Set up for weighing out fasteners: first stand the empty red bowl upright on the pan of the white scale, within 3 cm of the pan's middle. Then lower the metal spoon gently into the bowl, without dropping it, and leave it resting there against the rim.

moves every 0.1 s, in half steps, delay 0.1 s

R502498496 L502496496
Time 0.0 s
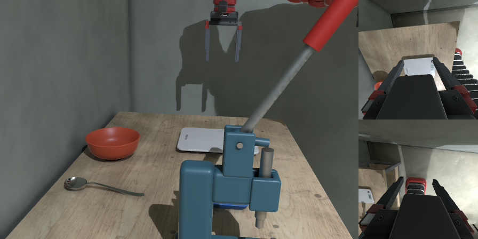C518 R667514556500600500600500490080e681430510 L535540520500600500600500490080e562477479

L497500492
L491504485500498502500
L477512472500496504500e478520474
L460520454499492508500e464532452
L442530434501490510500e446544435
L429538421501488512464e445552424
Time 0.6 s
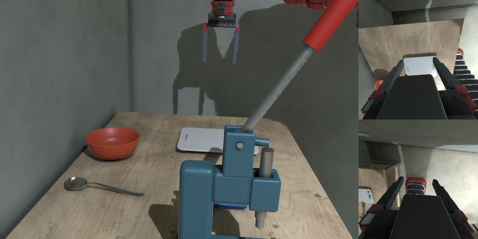C518 R667514556500600500600500490080e681430510 L532542517498600499600502492080e559479476

L420544410501488512500e449552421
L418546408501486514500e459550424
Re502508504 L417546406501486514500e469546429
L419546406499486514500e476540435
L415544406499486514500
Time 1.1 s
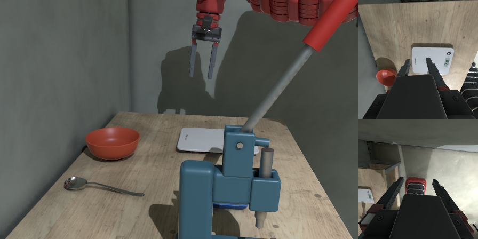C518 R667514556500600500600500490080e681430510 L516551500489599499599511501044e550489460

L414544409501486514500
Re502510500 L414544407501486514500e485536446
L417544406500486516500
L417544406500486516500
L417546406498486516500
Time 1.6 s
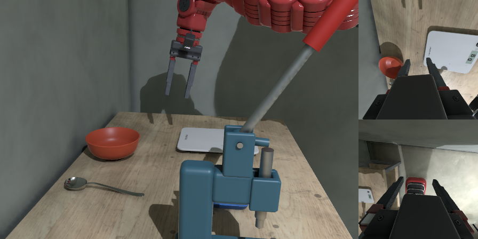C518 R667514556500600500600500490080e681430510 L498560482481598497597520511044e546496448

L420542412498486516500e491530471
L425536419499488514500
L440528434501490512500
L457520450501494510500
L475510469
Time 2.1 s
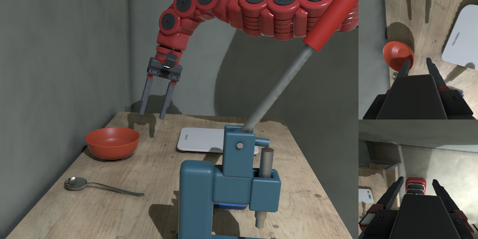C518 R667514556500600500600500490080e681431510 L483569465473596494594528519044e543501442

hold
hold
L500498498500500502500
hold
hold
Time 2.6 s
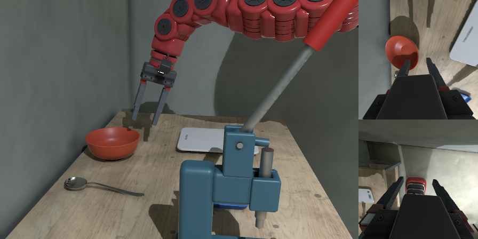C518 R667514556500600500600500490080e681431510 L479571461470595494593530521044e543502441

hold
hold
L502494496
L502492496
hold
hold
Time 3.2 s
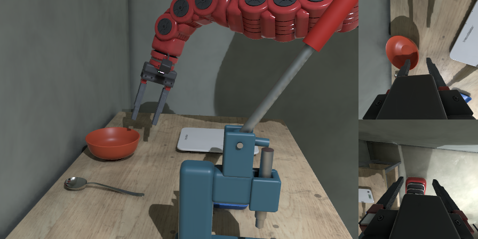C518 R667514556500600500600500490080e681431510 L479571461470595493593531521044e543502440

hold
L502498498
L500506498
L496518498
L488536497
L482552496
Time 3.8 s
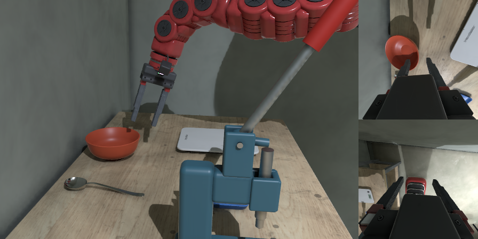C518 R667514556500600500600500490080e681431510 L479572461470595494593531521044e543502441

L482558494
L484552498
L490538497
L496524498
hold
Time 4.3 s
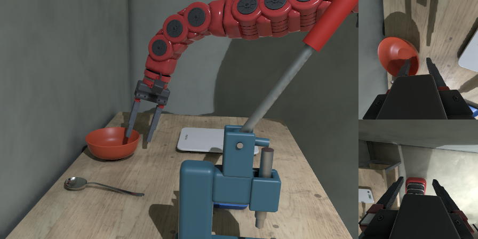C518 R667514556500600500600500490080e681431510 L475583461470595494593530521044e541504449

hold
hold
L502498498500500500460
L502498498500500500460
L502498498500500500460
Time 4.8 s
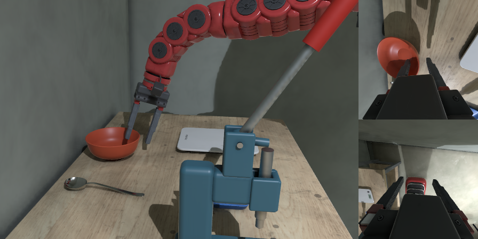C518 R667514556500600500600500490080e681431510 L475584461470595493593531520037e541504450

L502498498500500500470
hold
hold
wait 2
L502490498
L502478498
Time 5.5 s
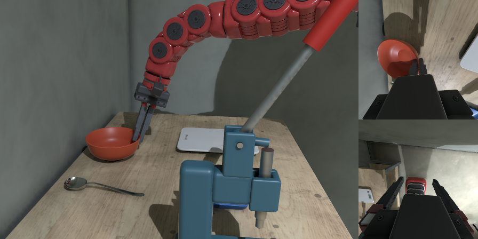C518 R667514556500600500600500490080e681431510 L475584461470595493593531520004e541504450

L506460499
L512444499500502500500
L532438503500508502500
L555442511500516500500
L585462516500524500500
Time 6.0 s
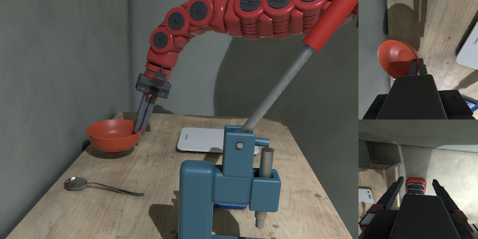C518 R667514556500600500600500490080e681431510 L476577461469595493593531520004e542503445

L609480520500530498500
L626494524502534496500
L636500527502538496500
L640500527503538494500
L638500527500538496500
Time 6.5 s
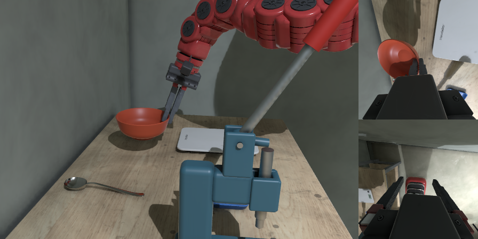C518 R667514556500600500600500490080e682431510 L497572465467595499595533501004e550506427

L638498527500538496500
L636498527500538496500
L632500525500536498500
L626504524500534498500
L604510522500528498500
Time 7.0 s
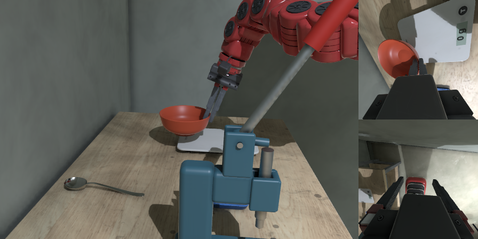C518 R667514556500600500600500490080e681431510 L524572471469595507592532476004e560508418

L583518518500524498500
L551522511
L527520507
L510512501502504500500
L504504498502502500500
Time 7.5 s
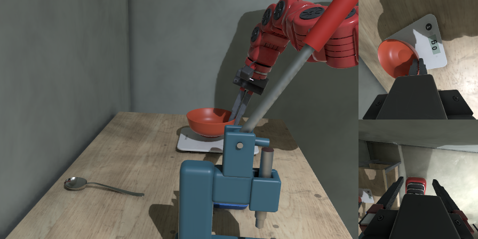C518 R667514556500600500600500490080e681431510 L540576474471595511588531463004e566510417

hold
hold
hold
hold
L502502498498500502500
L502506500
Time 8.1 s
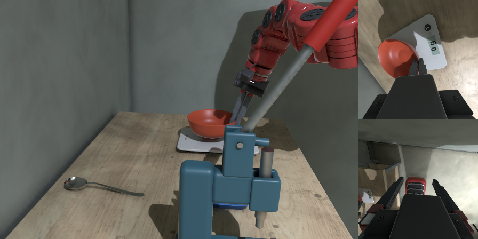C518 R667514556500600500600500490080e681431510 L540577474472595512587531462004e567511417

L502510500496500504500
L502508500
L502508498498500504500
hold
L502502496
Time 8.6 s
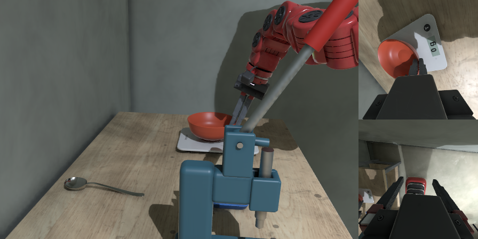C518 R667514556500600500600500490080e681431510 L540579475470595510587532461004e567511418

hold
hold
hold
L500498498500500500528
hold
hold
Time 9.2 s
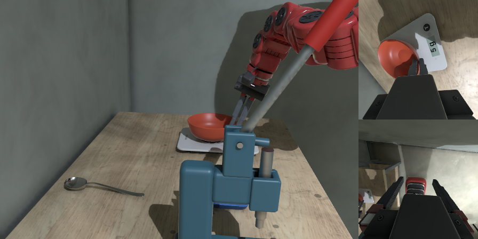C518 R667514556500600500600500490080e681431510 L540579475470595510587532461006e567512418

hold
hold
hold
hold
hold
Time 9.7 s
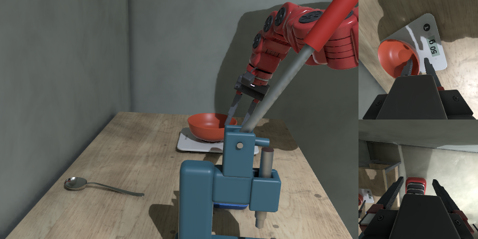C518 R667514556500600500600500490080e681431510 L540580475470595510587532461032e567512418

L502488498
L502478496
L503458494502498500500
L497442490504494500500
L480432476508482501500
L460434458514470499500
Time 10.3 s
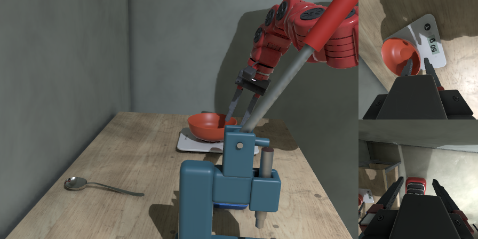C518 R667514556500600500600500490080e681431510 L540574474469595510587532462032e567510418

L431444439522456500500
L410458427528444501500
L394472414532436501500
L388482409534432501500
L388492405534430501500
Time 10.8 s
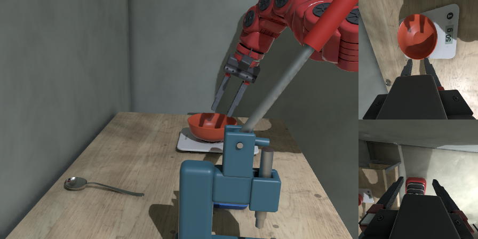C518 R667514556500600500600500490080e681431510 L527564463466593514593535494032e567508407

L388500405534430503500
L388506405534430503500
L389514403534430503500
L388520405534430503500
L388528405534430503500
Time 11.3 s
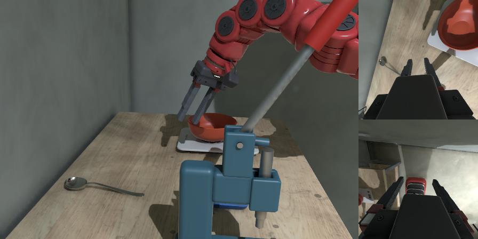C518 R667514556500600500600500490080e681431510 L504565445458589517584530546032e567512398

L390534407532432505500
L394542410532432505500
L396548408530434505500
L400554410530434503500
L407552417528440505500
